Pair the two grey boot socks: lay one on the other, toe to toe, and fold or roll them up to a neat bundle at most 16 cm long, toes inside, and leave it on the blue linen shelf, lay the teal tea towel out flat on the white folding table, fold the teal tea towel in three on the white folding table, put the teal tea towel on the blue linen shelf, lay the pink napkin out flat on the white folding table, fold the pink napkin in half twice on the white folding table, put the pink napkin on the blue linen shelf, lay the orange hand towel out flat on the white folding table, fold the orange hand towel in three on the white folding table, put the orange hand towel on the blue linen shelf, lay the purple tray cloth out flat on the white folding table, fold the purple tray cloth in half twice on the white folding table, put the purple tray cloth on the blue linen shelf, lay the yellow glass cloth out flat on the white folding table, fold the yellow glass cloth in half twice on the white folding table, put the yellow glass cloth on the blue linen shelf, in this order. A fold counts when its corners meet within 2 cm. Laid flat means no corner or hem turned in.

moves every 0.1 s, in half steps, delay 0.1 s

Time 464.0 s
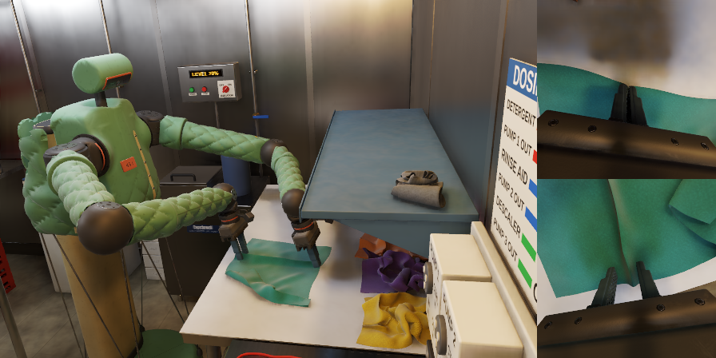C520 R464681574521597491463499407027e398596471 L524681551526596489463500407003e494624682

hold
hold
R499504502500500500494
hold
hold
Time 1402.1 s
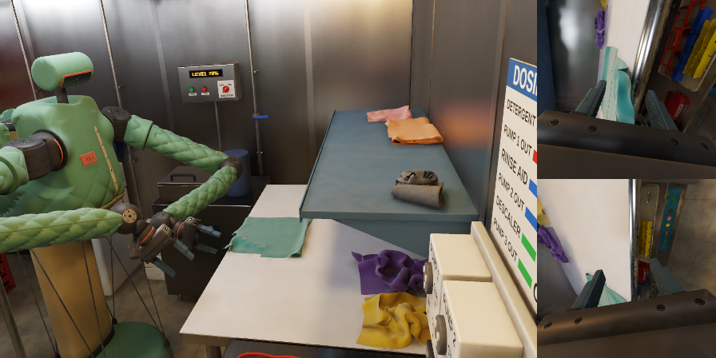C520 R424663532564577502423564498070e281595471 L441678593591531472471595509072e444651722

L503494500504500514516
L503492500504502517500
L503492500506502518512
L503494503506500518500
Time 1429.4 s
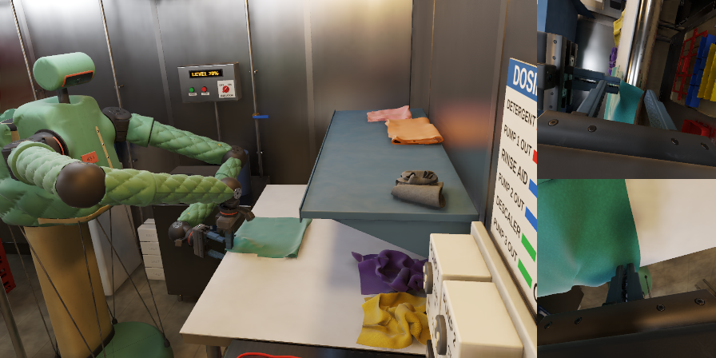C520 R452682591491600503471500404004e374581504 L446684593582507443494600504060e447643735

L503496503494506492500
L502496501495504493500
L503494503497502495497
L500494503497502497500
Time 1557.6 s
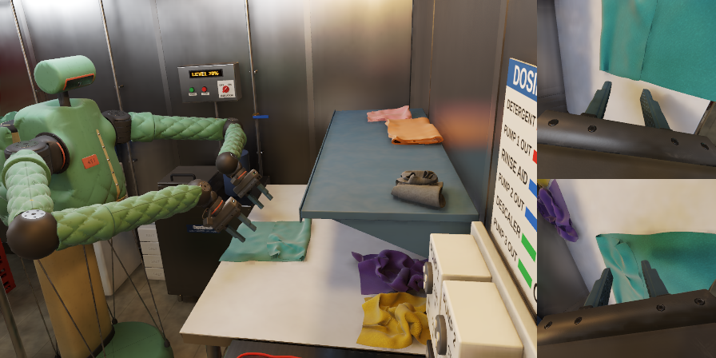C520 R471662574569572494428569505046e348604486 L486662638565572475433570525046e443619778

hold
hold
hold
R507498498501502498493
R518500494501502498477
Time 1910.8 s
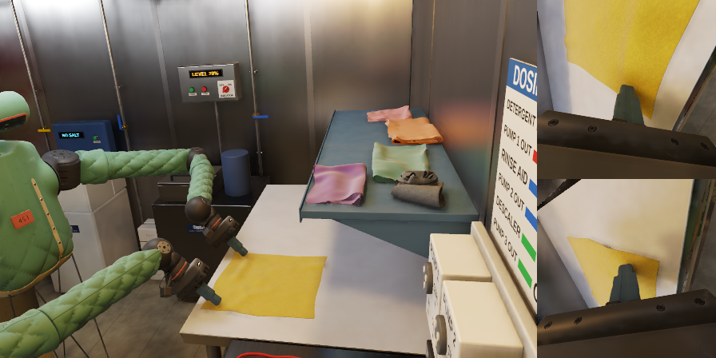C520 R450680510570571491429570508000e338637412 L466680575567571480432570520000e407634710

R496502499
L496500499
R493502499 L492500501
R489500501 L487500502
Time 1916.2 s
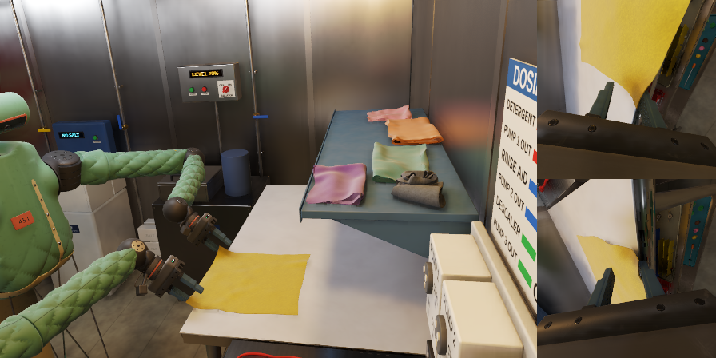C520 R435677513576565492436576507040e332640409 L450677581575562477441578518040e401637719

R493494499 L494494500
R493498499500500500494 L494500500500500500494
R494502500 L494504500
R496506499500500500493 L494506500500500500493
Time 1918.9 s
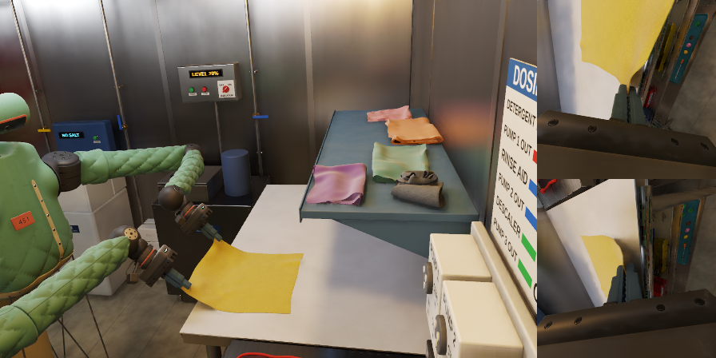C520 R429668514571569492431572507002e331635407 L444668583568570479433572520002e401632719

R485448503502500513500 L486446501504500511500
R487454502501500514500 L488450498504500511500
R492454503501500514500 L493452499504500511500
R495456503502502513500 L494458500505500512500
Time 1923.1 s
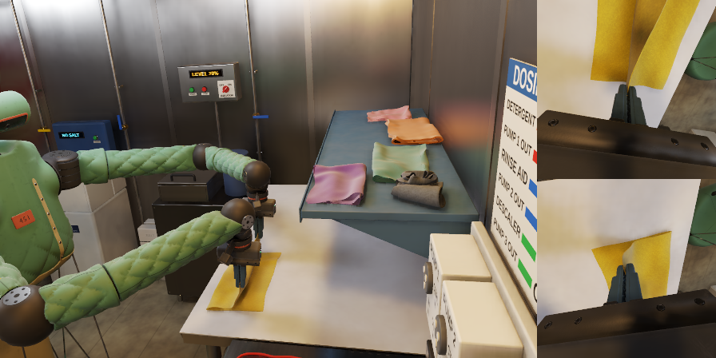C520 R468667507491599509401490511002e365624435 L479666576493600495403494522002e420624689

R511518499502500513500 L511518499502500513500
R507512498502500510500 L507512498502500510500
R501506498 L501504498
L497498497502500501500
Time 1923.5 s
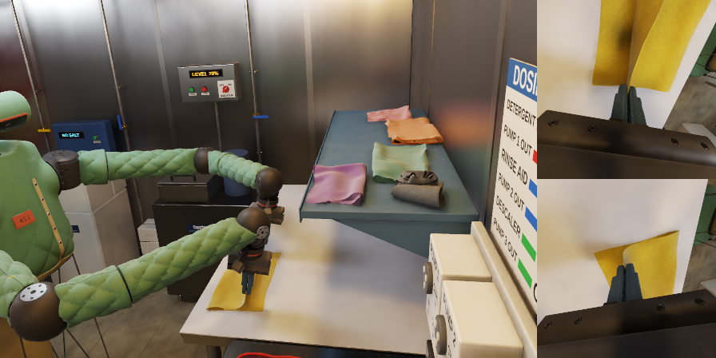C520 R471671506482598511403480511002e369626440 L482671576483598496404484522002e421627684

L496496499
R497496497
hold
hold
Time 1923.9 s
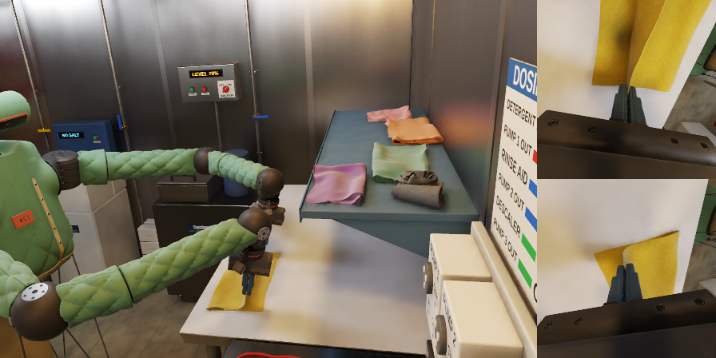C520 R471672506481598511403480511002e369626440 L482672576482598497404483522002e422627684

hold
hold
R500500497500500506500 L498498499500500503500
R503502497501500508500 L501500498501500508500
R508506497502500510500 L507504501501500511500
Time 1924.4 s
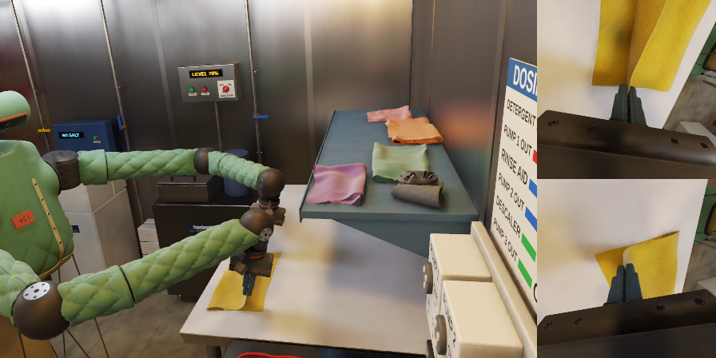C520 R471672506479597511403478511002e369626441 L482672576481598497404482522002e422627683

R511508493504500514500 L509506502501500514500
R511510493504500517500e532500549 L507506501503500515500
R511510493503500515500 L506506500503500515500
R510506495501500514500e532492551 L505506497504500514500
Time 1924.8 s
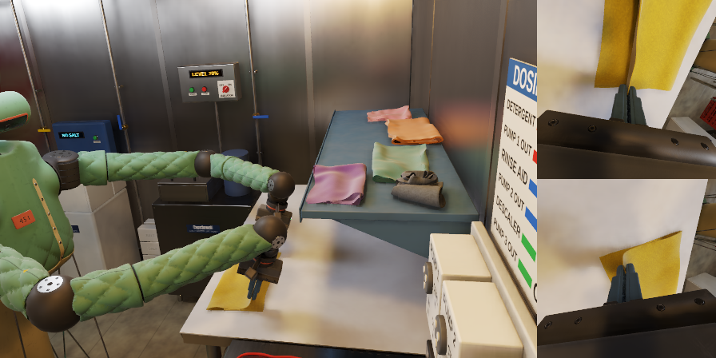C520 R474675505469594513406467510002e373626447 L484674576470595498407471522002e423628679

R505506497501500514500 L505506497504500514500e513504454
R504504498502500513500e532492551 L504506498504500514500
R503508497502500513500 L504504498502500513500e512496455
R504504498502500513500e532494558 L504506498502500513500e513492454
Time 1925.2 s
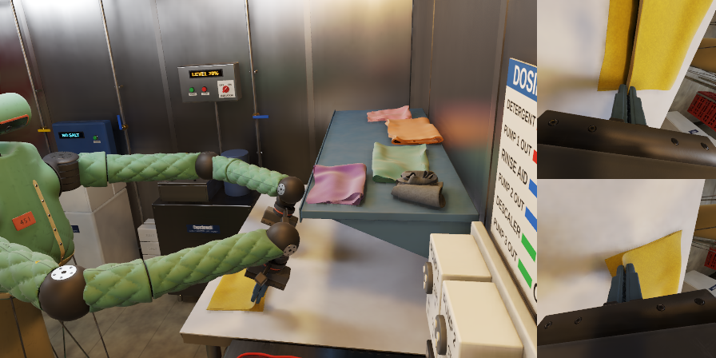C520 R476677505459590515410457510002e377624453 L486676576460592500410461521002e425629674

R503508497502500513500 L506504500502500513500e512492452
R504504498502500510500e529498556 L504504498502500510500
R500500497500500506500 Le509496465
L497500500502500501500
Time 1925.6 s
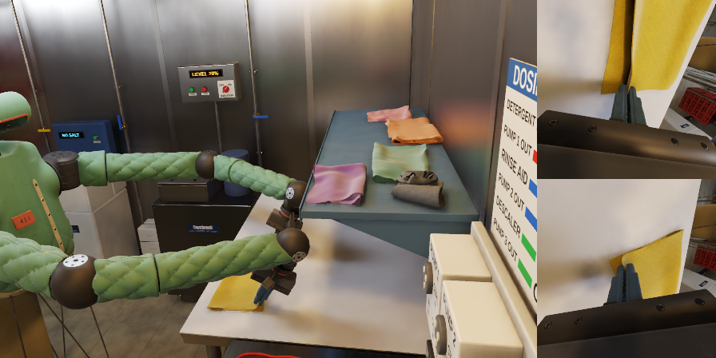C520 R478679504452586516414450509002e381621459 L488678576453588501414453520002e426626669

R494496500
hold
hold
hold
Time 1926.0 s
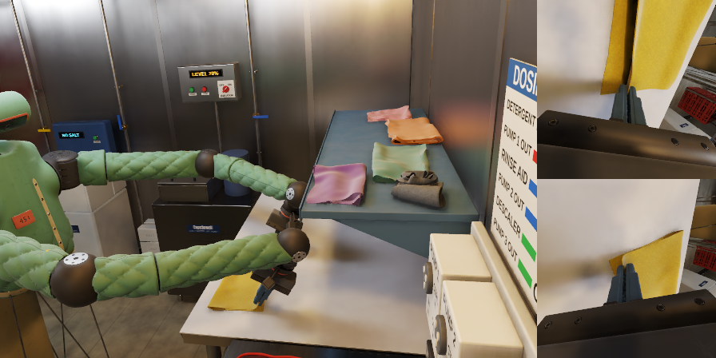C520 R477679504452586516414450509002e381621459 L488678576452588501414453520002e426625669

hold
R498496499500500500514e517502533 L498494499500500500515
R498496499500500500508 L500494497500500500508e505502473
R501494498 L500496497
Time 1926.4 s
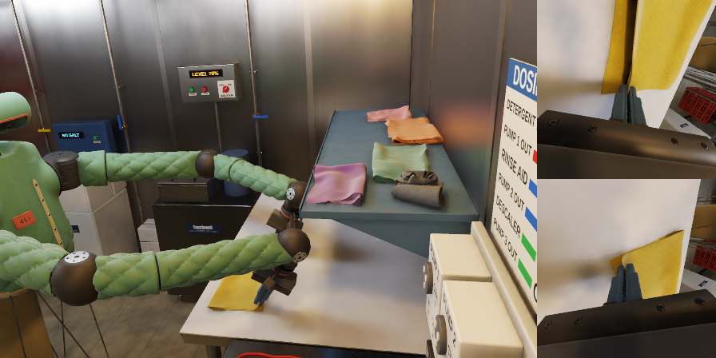C520 R478679504451586516414450509002e381620460 L488678576452588501414453520013e426625669

R503492497500500497511 L501494496500502497500
R504498495 L504498495500502497505
R505494497500500497508 L505494494500500497508
R506494500501498496500 L507494495498500496500
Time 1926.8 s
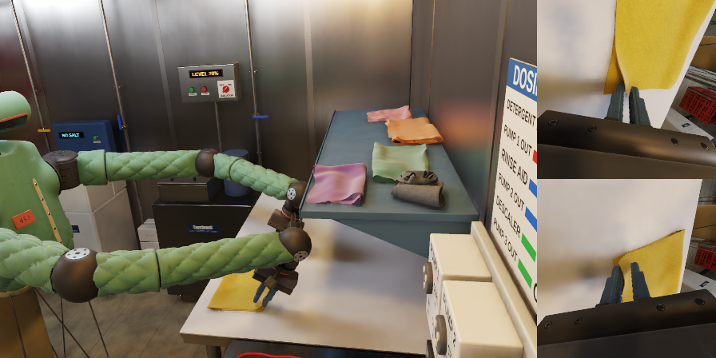C520 R479678504452586516413451509018e382618460 L489678575453588502414454521010e427624667

R504494498500498494500 L508494497500500494500
R505496497498500496500 L511494496
R508496497498500496500 L512494495498500496500
R511498496500500494500 L512496495500500494500
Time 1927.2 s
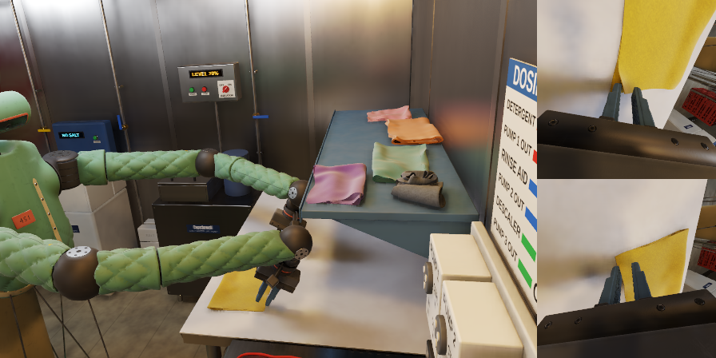C520 R481678504455588515412454509018e382618461 L492677575456590501412457521018e427624666

R513496498500500494500 L511498496500500494500
R513496498498500493500 L512496495498500493500
R513494498499500492500 L514496496499500492500
R510494498499500492500 L511494496499500492500
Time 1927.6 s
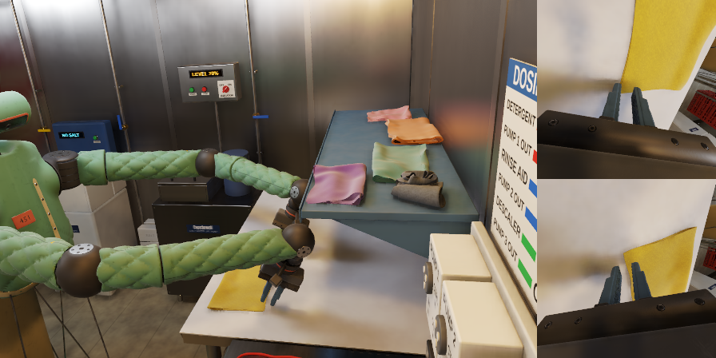C520 R485678503459590514410458509018e383617463 L495677574460592500410461521018e427623665

R507494495498500490500 L508494497498500490500
R505492497498500487500 L507490498496500486500
R505486497499500483500 L504486498496500483500
R504478498497500479500 L501478498498500480500
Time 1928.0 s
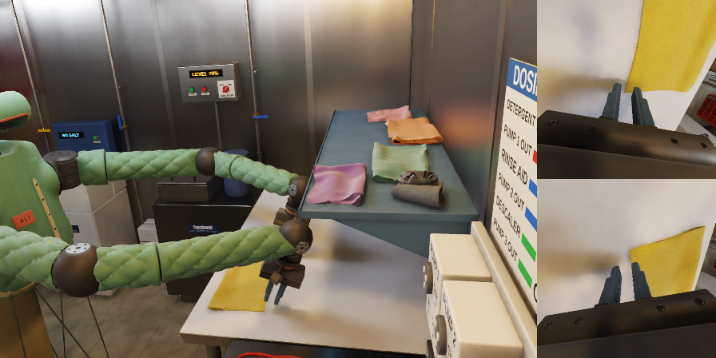C520 R487677503467593513407465510018e382616461 L498676574468595498407469522018e427622667

R501474498495500478500 L501474498498500477500e499486507
R501472498497500476500 L501472498497500476500
R501474498497500476505e492490485 L500472497494500476505
R496476499495502478500 L496476499495500478500
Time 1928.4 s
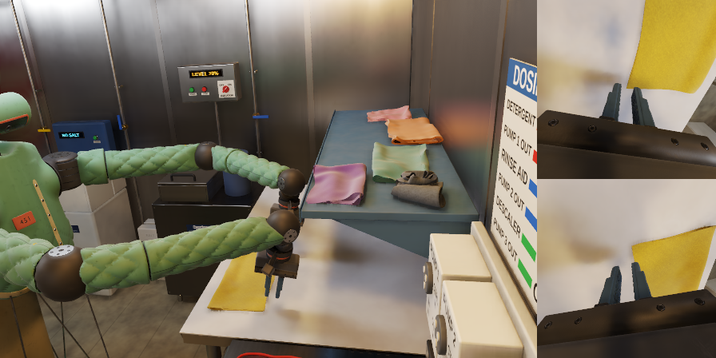C520 R488672503483598510402482510018e378612453 L499672574484599496404486523018e426618673

R489480501497500476506 L489478501495500478506
R480480499497500476500 L482480503495500478500
R476478500497500476504 L477476502495500478504
R473480504497500479500 L473478504495500478500
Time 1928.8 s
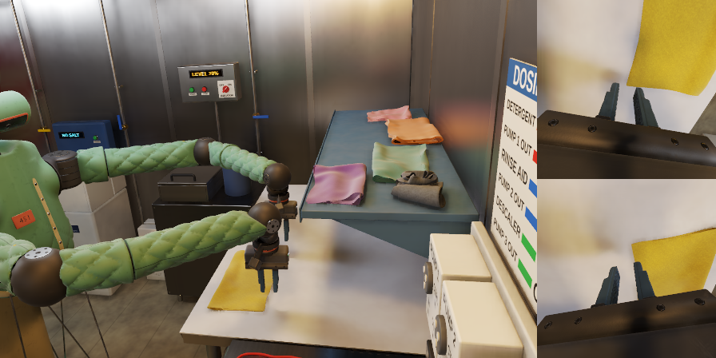C520 R486668503501600507401500511028e372608443 L496668574501600493403503523028e423616681

R473482504497500482500 L473480504496500480500
R479486503499500486500 L480486502496500486500
R486490504499500492500 L486492501499500492500
R494496500
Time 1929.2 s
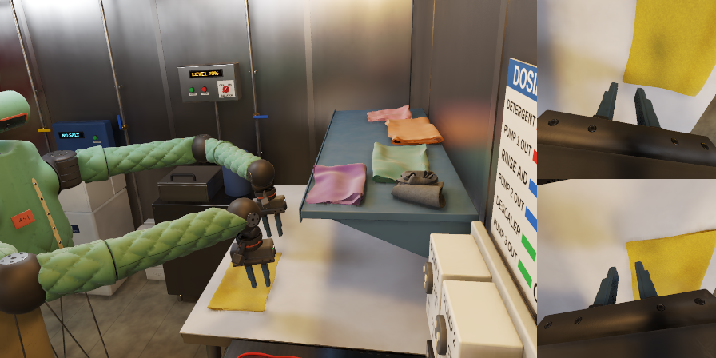C520 R481665504513599505401513511028e365606435 L492664575514598490404516522028e420615690

R497498500501500498505 L496498499498500499505
L497496497
hold
R496494499 L496494499501500498497
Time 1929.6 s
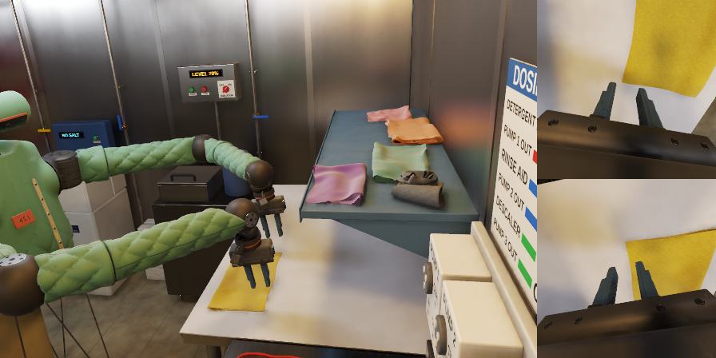C520 R481665504514599505402513511033e365606434 L491665575515598490404517522033e420615691

R496496499500500500497
hold
hold
R493496496498500499500 L497498497502504501500
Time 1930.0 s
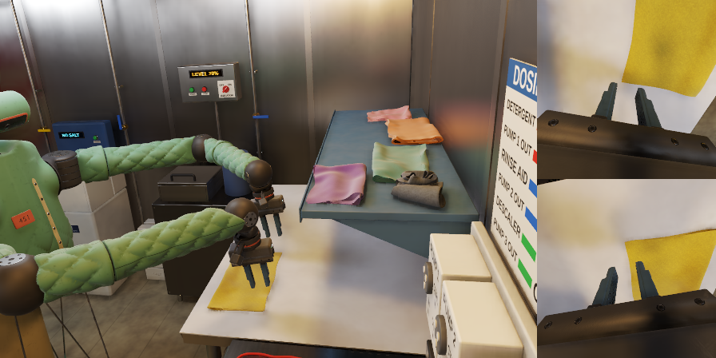C520 R481665504514599505402513511030e365606434 L491664575516598490404518522030e420615691

R487494494498500496497 L494498495502508501508
R477494491498502493500 L489496491502512501500
R469494487496502489497 L486496486503518503516
R460492485496500486500 L484496481503524503500
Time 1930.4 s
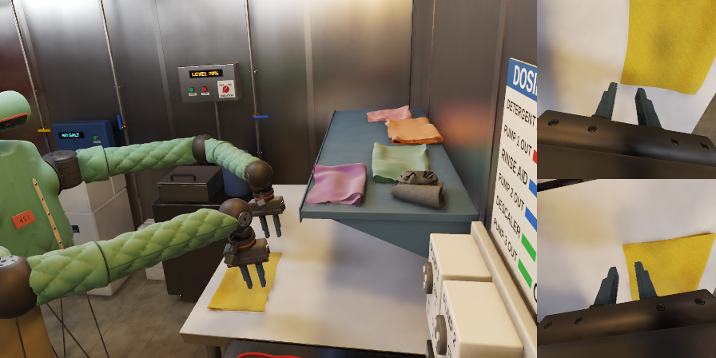C520 R478664503518598504402517511024e362605431 L490665574514599490406516530041e420615690

R453490481495502485496 L483498480503528503510
R447488479495502485500e460494463 L481498479506532502500
R444486479494502482496 L480498477506534502509e513500466
R446486480494502482500 L478498476505536504500
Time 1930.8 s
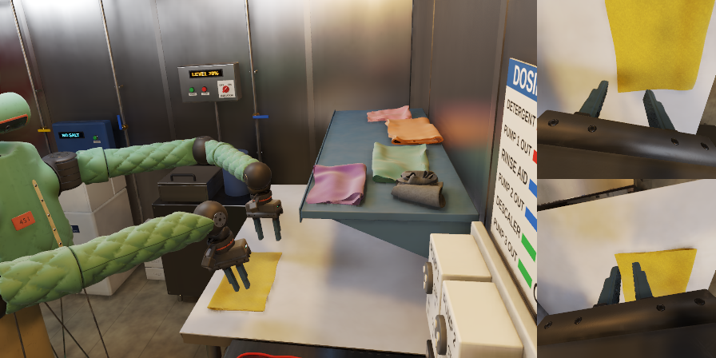C520 R468663499530596499405530511016e353603422 L487665569510599491414513550065e421616687

R445486482494500482497 L480494475506538502509
R446492483496500483500 L478502473506536502500
R453490484496500483497 L481500473506534502506
R459494486497500485500 L481500476506534502500
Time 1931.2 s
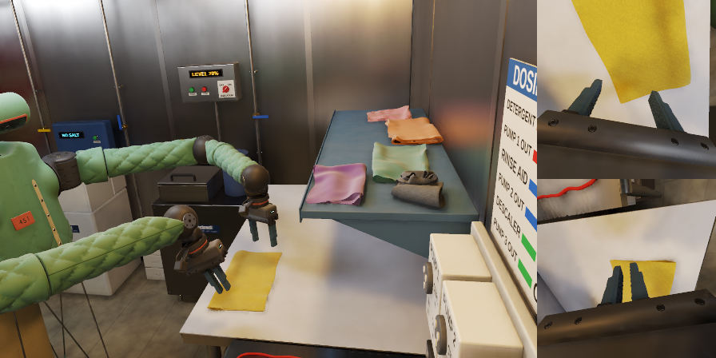C520 R457660495543590496410543510009e341601413 L483665564505600493431509572080e423615682

R461496488496500486500 L481500476503534503505
R464496487498500487500 L484502476502532501500e510502467
R465496489498500487500 L484504473502532501505
R468498488499500489500 L481504473504534501500
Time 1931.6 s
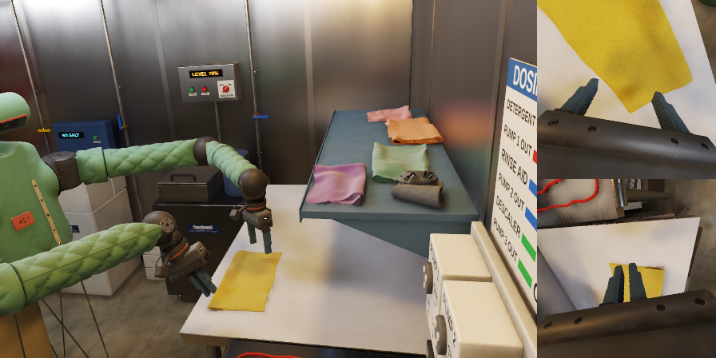C520 R449660492552585494415552509009e332602406 L479666558502600495451506587090e425614677

R466500487499500489503 L479506472504534501505
R468502488498500487503 L479508469502536501500
R468504488498500487497 L480510468502538501504
R471502488499500489500 L479510469503536500500
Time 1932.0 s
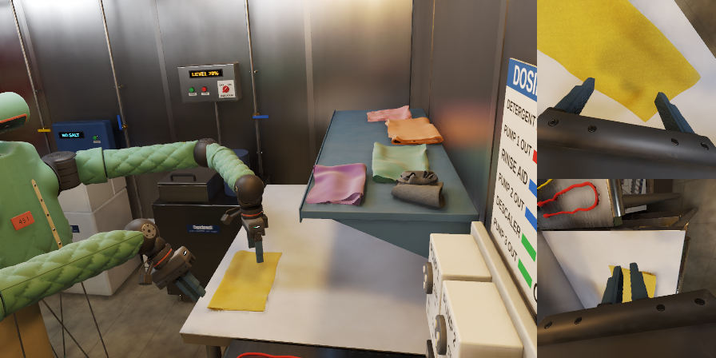C520 R442661489560580493420560509005e324605402 L475668552500600497476503597099e426615671

R471502488499500489495 L479512469503534500503
R474502491498500490500 L479512472503532500500e508506460
R477502493499500492500 L481512476503530500500
R481500494499500492500 L483512480502526501500
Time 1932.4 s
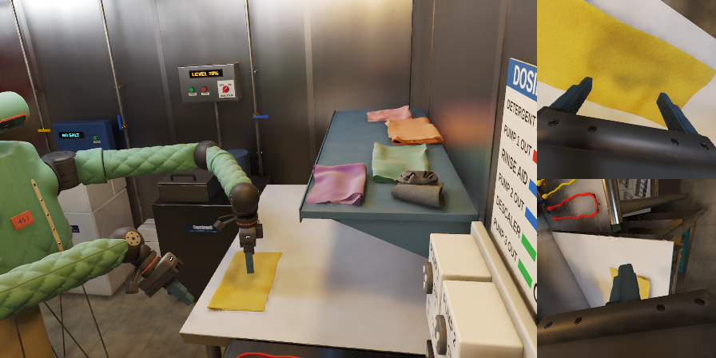C520 R437661486566575492425566508000e317607398 L471671545499600499502501600102e428616665

R484502494498500493500 L487516484502520501503
R488500498 L492514488500516500500
R492498501500500497500 L492514494500510500500
L496518499
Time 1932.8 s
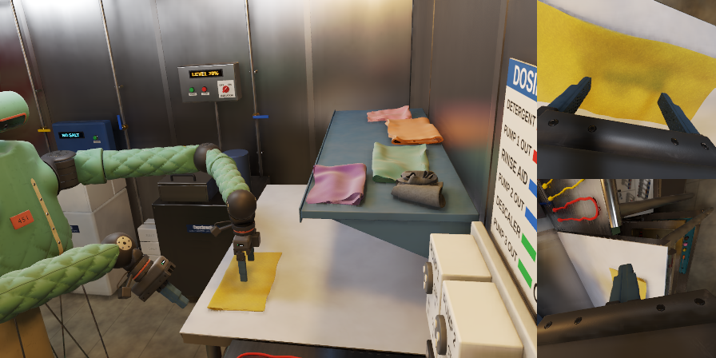C520 R434662485569572492428569508000e313609396 L469675541499600500516500599105e428617661

L499522502
L500520503
L500514503
L499506502
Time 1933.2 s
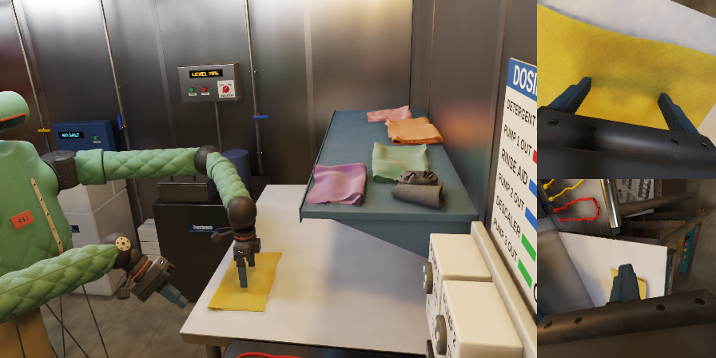C520 R433662485569572492429569508000e312609396 L469680541499600501517500599105e428620661

hold
hold
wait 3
R500496506 L500496506
hold
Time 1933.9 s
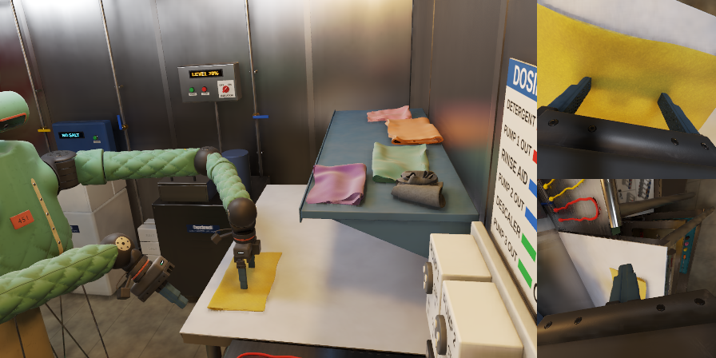C520 R433662485569572492429570508000e312609396 L469681541499600501517500599105e428620660

hold
L497498503
hold
hold
L499498502
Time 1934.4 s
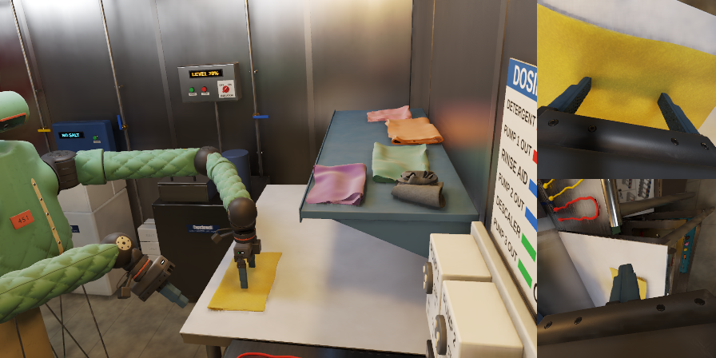C520 R434662485569572492429570508000e312609396 L469681541499600501517500599105e428620661

L499502502
L499504502
L499504504
L499504504
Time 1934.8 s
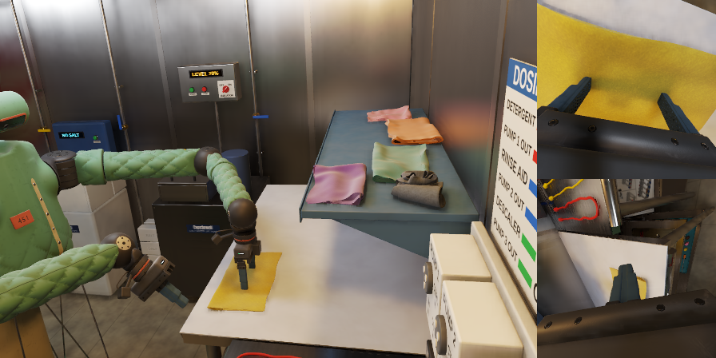C520 R434662485569572492429569508000e312609396 L469681541499600501517500599105e428621661

hold
L499504502
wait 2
L500504503500498500500
L502504501500496500500
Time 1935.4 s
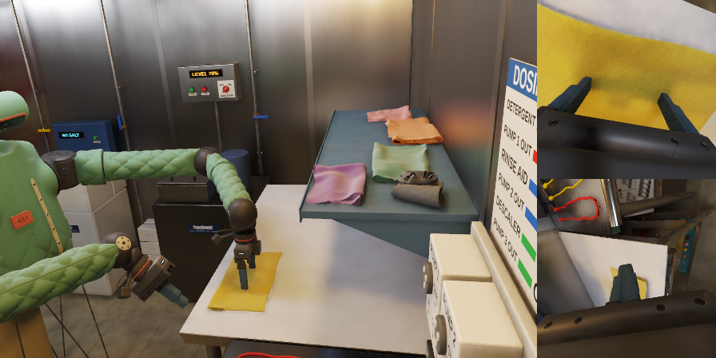C520 R434662485569572492429570508000e313609396 L469681541499600500517500599105e428621661

L504504501500494500500
L504504501500492500500
L507504501500492500500
L507504501500490500500
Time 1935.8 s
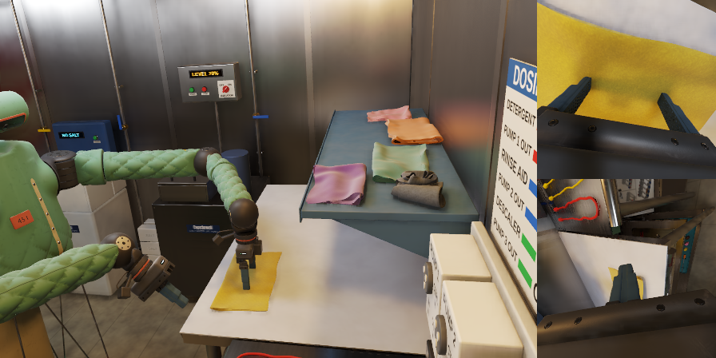C520 R433662485569572492429569508000e313609396 L470681541499600500512500599105e428621660

L507504501500488500500
L508504499500486500500
L510504501500486500500
L511504499500484500500
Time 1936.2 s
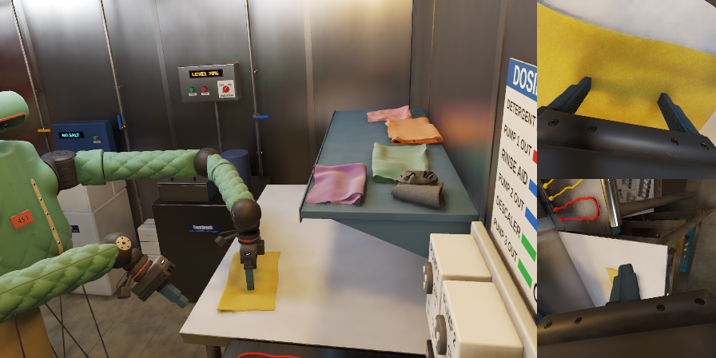C520 R434662485569572492429570508000e313609396 L473681540499600500503500600105e428622659

L511504499500484500500
L510504501501484498500
L510504501501482498500
L508504499500482500500
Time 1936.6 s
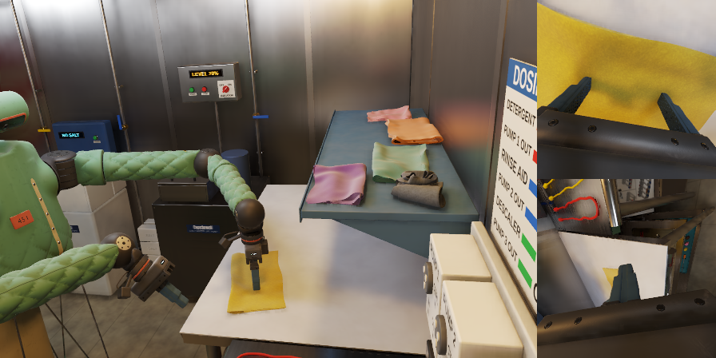C520 R434662485569572492429569508000e313609396 L475681540499600500491500600105e429622658

L508504499500482500500
L508504499500482500500
L508504499500480500500
L508504499500482500500
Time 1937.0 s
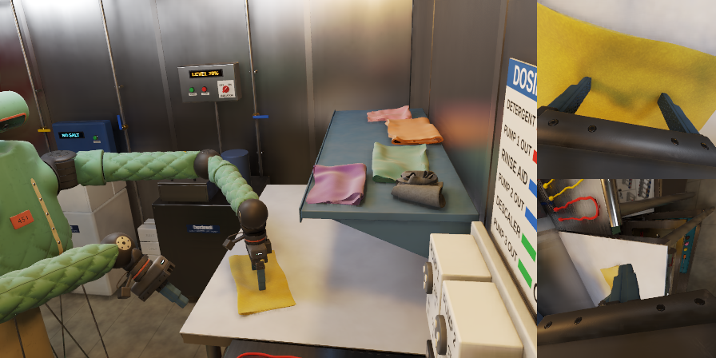C520 R434662485569572492429570508000e313609396 L477681539499600500478500597105e429622656

L507504501500482500500
L506504502500482500500
L506504502500482500500
L503504503500484500500
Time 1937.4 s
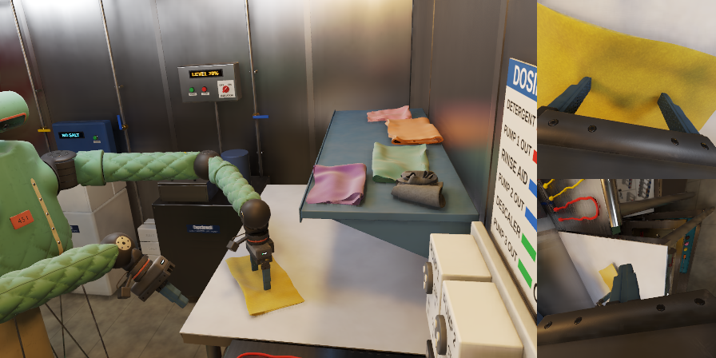C520 R434662485569572492429570508000e313609396 L479681538499600500465500594105e429623655

L500504503500484500500
L500504503500484500500
L500506503500484500500
L499504502500484500500
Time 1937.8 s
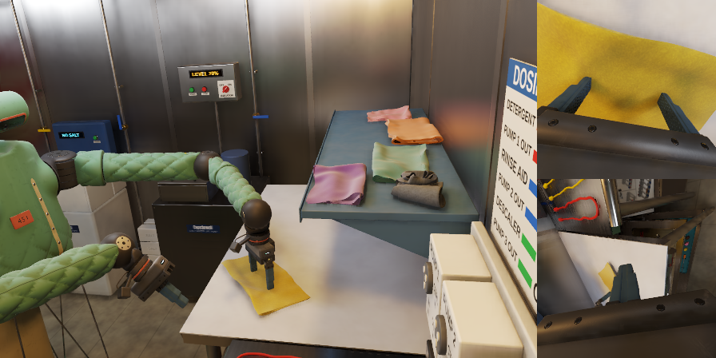C520 R434662485569572492429570508000e313609396 L480681538499600500454500589105e429623655

L497504503500484500500
L499504504500484500500
L499504504500482500500
L499504504500482500500
